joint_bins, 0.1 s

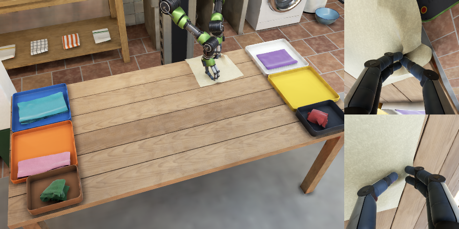R joints -36 13 54 2 -77 10, 467 54 23, 45 22 -86, 78 37 50, 13, tips 0 -16 146, 12 14 147, -12 14 147. L joints -28 -23 91 -14 -95 -6, 256 178 23, 26 0 -97, -74 64 -20, 0, tips 0 6 146, 12 -6 147, -12 -6 147. Torso joints 835. Base. Camera 1863 -673 1393, -64 20 -74, 31 95 0

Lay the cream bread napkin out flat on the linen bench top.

128 128 128 128 128 128 30 128 128 128 128 128 128 128 128 128 128 128 128 128 128 128 1 128 128 128 128 128 128 128 128 128 128 128 128 128
